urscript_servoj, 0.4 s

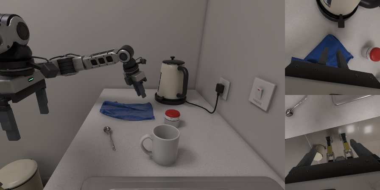R joints 112 14 -81 100 -66 100 -90, 341 10 1061, 0 0 -100, 0 -100 0, 110. L joints 92 44 -76 60 70 -87 50, 623 385 990, 34 15 -93, 56 -82 8, 27. Torso joints 347. Camera 607 -348 1275, 3 93 -37, 100 -2 2
servoj([1.9536, 0.2383, -1.4133, 1.7395, -1.1568, 1.7382, -1.5748]) # right
rq_move(0) # right
servoj([1.6097, 0.7602, -1.3247, 1.0553, 1.2200, -1.5251, 0.8754]) # left
rq_move(193) # left
set_torso([0.347])

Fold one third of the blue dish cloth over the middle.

servoj([1.9545, 0.2382, -1.4129, 1.7395, -1.1564, 1.7389, -1.5746]) # right
servoj([1.6078, 0.9894, -1.3253, 1.1514, 1.4675, -1.7053, 0.2116]) # left
rq_move(176) # left
